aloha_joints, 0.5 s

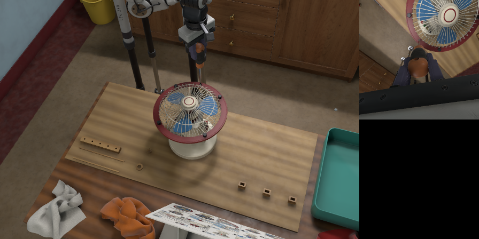R joints -96 104 57 104 -113 -116 -67, 545 282 373, 2 2 -100, 76 -65 0, 31. Torso joints 685. Base. Camera 1413 462 1297, -54 -17 -83, -19 98 -8
[-1.682, 1.821, 0.999, 1.821, -1.973, -2.022, -1.172, 0.28, 0.685, 0.000, 0.000, 0.000]

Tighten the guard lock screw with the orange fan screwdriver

[-1.678, 1.808, 0.997, 1.826, -1.991, -2.036, -0.237, 0.00, 0.684, 0.000, 0.000, 0.000]
